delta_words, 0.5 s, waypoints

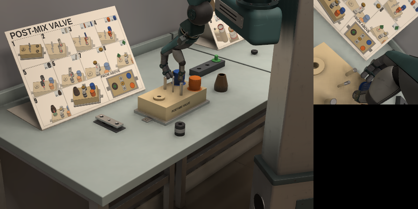R 66 637 1538, 13 99 -7, -73 14 67, 32, tips 17 24 124, 21 71 125, 4 71 125. Base. Camera 731, 1 43 90, 100 -1 0

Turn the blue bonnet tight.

R right 31 down 1 away 36 cw 7 open 1t499500500i500500500m500499500 B500500500
